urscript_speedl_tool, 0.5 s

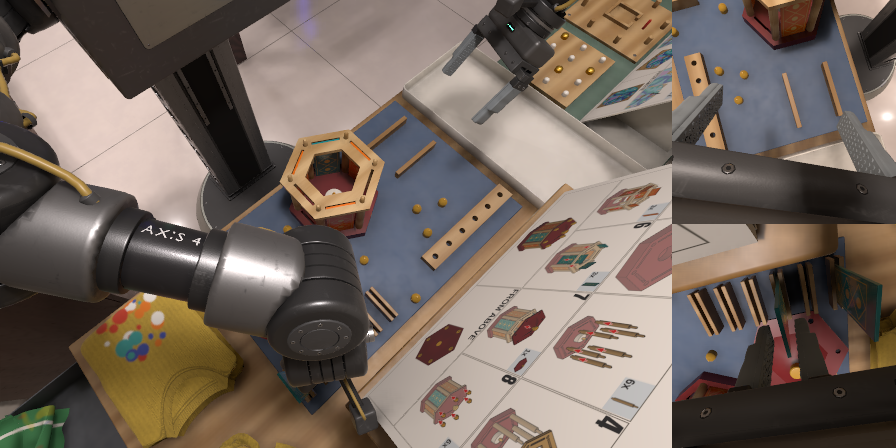R -16 560 19, 0 100 0, -74 0 -67, 22. L 210 473 420, -50 83 -24, -26 13 96, 110. Base. Camera 703, -1 93 36, 100 1 0

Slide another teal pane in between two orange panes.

speedl(in_tool([0.000, 0.002, 0.000, 0.00, 0.00, 0.00]), a=5) # right
rq_move(255) # right
speedl(in_tool([0.000, 0.000, 0.000, 0.00, 0.00, 0.00]), a=5) # left
rq_move(0) # left
set_base([0.000, 0.000, 0.000])
